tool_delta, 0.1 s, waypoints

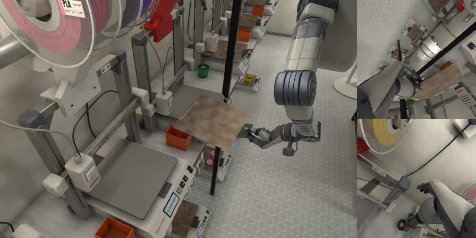R 52 337 1110, 0 100 0, -91 0 42, 96, tips 15 -12 123, 21 106 124, 4 106 125, -13 107 122, -28 104 102. L 241 648 654, -79 1 61, -4 -100 -5, 0, tips 15 -40 124, 25 -51 126, 4 -52 124, -10 -43 56, -22 -42 51. Camera 682, -1 67 75, 100 2 0

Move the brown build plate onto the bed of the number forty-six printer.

R500500500 L647521484498509500500t503466482i493522488m501514491r500500500l500500500
